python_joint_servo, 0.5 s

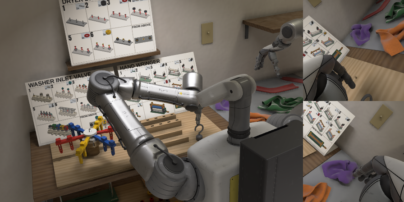R joints 154 118 -122 98 -82 85 -172, 460 -513 250, 0 0 -100, 100 0 0, 104, tips 9 -10 133, 25 112 135, 7 113 135, -11 113 131. L joints 113 37 -81 129 71 -67 89, 461 -137 122, 0 0 -100, -80 60 0, 27, tips 14 -20 134, 16 -81 136, 6 -47 81, -11 -43 72. Torso joints 539. Base. Camera -627 596 826, 82 -39 -42, -46 -89 -8
right.servo_j([2.696, 2.056, -2.135, 1.703, -1.428, 1.476, -3.007])
right.gripper.move(0.104)
right.move_thumb(0.009, -0.010, 0.133)
right.move_index(0.025, 0.112, 0.135)
right.move_middle(0.007, 0.113, 0.135)
right.move_ring(-0.011, 0.113, 0.131)
left.servo_j([1.969, 0.639, -1.422, 2.254, 1.240, -1.173, 1.553])
left.gripper.move(0.027)
left.move_thumb(0.014, -0.020, 0.134)
left.move_index(0.016, -0.081, 0.136)
left.move_middle(0.006, -0.047, 0.081)
left.move_ring(-0.011, -0.043, 0.072)
torso.move(0.539)
base.move(0.000, 0.000, 0.000)

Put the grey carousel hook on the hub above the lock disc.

left.servo_j([1.969, 0.640, -1.422, 2.255, 1.240, -1.172, 1.552])
left.gripper.move(0.103)
left.move_thumb(0.009, 0.010, 0.133)
left.move_index(0.023, -0.112, 0.135)
left.move_middle(0.006, -0.109, 0.135)
left.move_ring(-0.012, -0.108, 0.132)
